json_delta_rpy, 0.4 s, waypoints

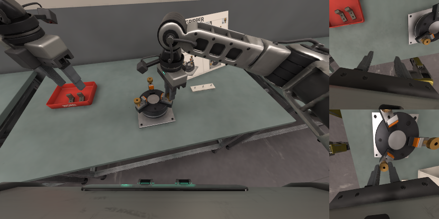R 403 -20 996, 1 -1 -100, 89 46 0, 23. L 359 277 1090, 0 0 -100, -24 -97 0, 60. Base. Head 0 55. Camera 112 0 1308, 57 0 -82, 0 -100 0

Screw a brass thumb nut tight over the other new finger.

{"right": {"position": {"x": 0.0, "y": 1.0, "z": 1.0}, "rotation": {"roll": 0.0, "pitch": 0.0, "yaw": -2.4}, "grip": 0.00}, "left": {"position": {"x": 0.0, "y": 0.2, "z": -0.1}}, "base": {"forward": -0.1, "left": 0.0, "turn_left": 0.0}}
